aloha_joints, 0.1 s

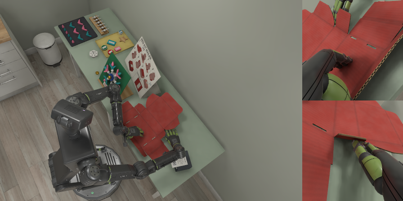R joints 57 11 -25 35 70 -76 -88, 630 -128 852, 14 10 -98, 10 99 12, 30, tips 55 104 75, 27 143 97, 5 154 101, -18 145 97, -40 123 85. L joints 66 21 -100 120 22 -91 98, 383 -1 865, 4 -1 -100, -99 9 -4, 96, tips 15 10 123, 21 -105 125, 4 -106 125, -12 -107 122, -28 -103 103. Torso joints 455. Base. Camera 159 -472 2444, 25 40 -88, 92 -37 10
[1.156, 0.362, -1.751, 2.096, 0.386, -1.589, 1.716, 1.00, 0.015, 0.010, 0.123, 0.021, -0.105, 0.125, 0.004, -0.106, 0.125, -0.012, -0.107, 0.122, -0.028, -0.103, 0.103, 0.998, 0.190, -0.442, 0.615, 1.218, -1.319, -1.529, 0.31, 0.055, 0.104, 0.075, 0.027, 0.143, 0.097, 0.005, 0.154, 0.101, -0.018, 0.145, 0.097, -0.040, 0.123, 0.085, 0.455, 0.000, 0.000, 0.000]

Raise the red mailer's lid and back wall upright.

[1.145, 0.359, -1.749, 2.070, 0.423, -1.570, 1.706, 0.89, 0.017, 0.007, 0.124, 0.021, -0.106, 0.124, 0.004, -0.092, 0.128, -0.012, -0.106, 0.122, -0.028, -0.104, 0.102, 0.995, 0.193, -0.438, 0.627, 1.224, -1.323, -1.525, 0.32, 0.057, 0.103, 0.074, 0.027, 0.145, 0.095, 0.005, 0.155, 0.100, -0.018, 0.145, 0.097, -0.040, 0.123, 0.085, 0.454, 0.000, 0.000, 0.000]
